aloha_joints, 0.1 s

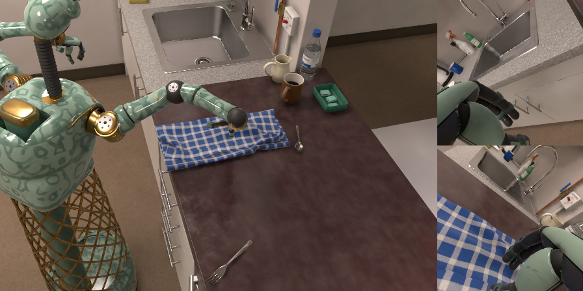R joints 121 32 -92 65 -81 107 68, 324 -487 89, 8 5 -100, 93 34 10, 30, tips 13 18 104, 18 61 105, 4 60 105. L joints 147 70 64 134 93 75 -126, 345 190 103, 0 0 -100, -98 17 0, 22, tips 13 -22 105, 18 -57 106, 4 -57 106. Torso joints 683. Camera -709 -927 1173, 63 30 -72, 48 -88 5
[2.569, 1.216, 1.112, 2.333, 1.621, 1.307, -2.204, 0.28, 0.013, -0.022, 0.105, 0.018, -0.057, 0.106, 0.004, -0.057, 0.106, 2.105, 0.561, -1.600, 1.138, -1.417, 1.868, 1.189, 0.37, 0.013, 0.018, 0.104, 0.018, 0.061, 0.105, 0.004, 0.060, 0.105, 0.683]

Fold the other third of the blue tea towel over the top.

[2.571, 1.214, 1.115, 2.330, 1.626, 1.310, -2.207, 0.28, 0.012, -0.022, 0.105, 0.018, -0.057, 0.106, 0.004, -0.057, 0.105, 2.129, 0.542, -1.531, 1.132, -1.533, 1.873, 1.075, 0.37, 0.013, 0.018, 0.104, 0.018, 0.060, 0.105, 0.004, 0.060, 0.105, 0.682]
